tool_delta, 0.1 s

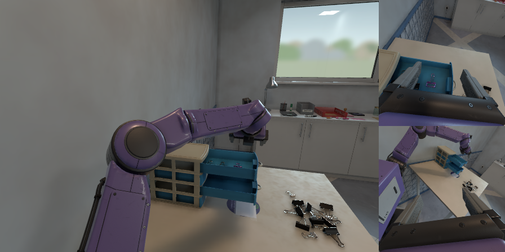R 304 155 -29, -36 42 83, 74 -42 53, 94. L 211 251 695, 19 61 77, 97 3 -25, 94. Camera 522, 0 27 96, 100 0 0

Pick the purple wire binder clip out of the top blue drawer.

R500500500500500500500 L480486495500480500500
